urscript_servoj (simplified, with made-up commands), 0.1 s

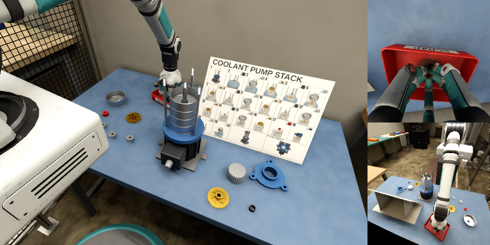R joints -10 76 62 0 41 -21, 702 110 25, 0 0 -100, 86 51 0, 12, tips 0 -13 146, 14 -4 146, 9 12 146, -8 12 146, -13 -4 146. Torso joints 805. Base. Camera 34 -304 584, 66 33 -68, 48 -88 3
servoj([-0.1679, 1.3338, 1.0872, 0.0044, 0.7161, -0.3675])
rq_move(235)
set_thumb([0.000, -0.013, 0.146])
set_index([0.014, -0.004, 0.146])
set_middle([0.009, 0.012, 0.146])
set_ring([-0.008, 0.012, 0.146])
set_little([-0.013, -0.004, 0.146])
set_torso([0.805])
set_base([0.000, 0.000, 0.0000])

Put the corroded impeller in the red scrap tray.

servoj([-0.1688, 1.3370, 1.0842, 0.0030, 0.7172, -0.3410])
rq_move(255)
set_base([0.000, 0.000, -0.0001])
